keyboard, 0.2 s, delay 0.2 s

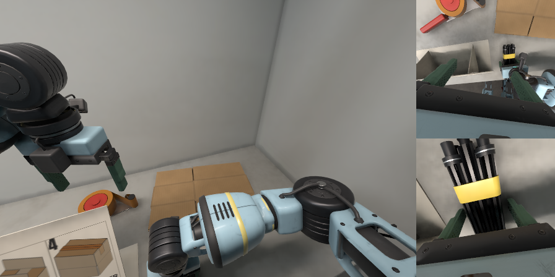R -78 548 140, 0 100 0, 93 0 36, 85. L -233 256 215, 0 100 0, 100 0 0, 110. Base. Head 0 34. Camera 1365, 0 56 83, 100 0 0

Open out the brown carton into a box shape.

R> d1 r29 s1 x1
